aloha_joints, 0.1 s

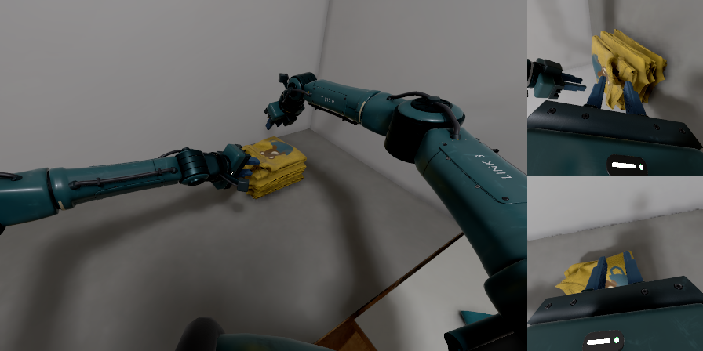R joints 93 23 -97 42 -87 48 2, 763 -223 943, 62 16 -76, 29 -96 3, 30. L joints 86 16 -102 83 51 -21 114, 592 -107 903, 52 -69 -50, -3 57 -82, 32. Torso joints 326. Base. Head -14 39. Camera 112 -21 1265, 75 -19 -63, -25 -97 0
[1.509, 0.286, -1.788, 1.450, 0.884, -0.364, 1.991, 0.29, 1.616, 0.404, -1.697, 0.730, -1.519, 0.830, 0.034, 0.27, 0.326, 0.000, 0.000, 0.000, -0.249, 0.681]

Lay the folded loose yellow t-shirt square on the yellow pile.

[1.506, 0.255, -1.797, 1.404, 0.902, -0.347, 1.976, 0.29, 1.615, 0.404, -1.697, 0.730, -1.519, 0.829, 0.034, 0.27, 0.326, 0.000, 0.000, 0.000, -0.248, 0.684]
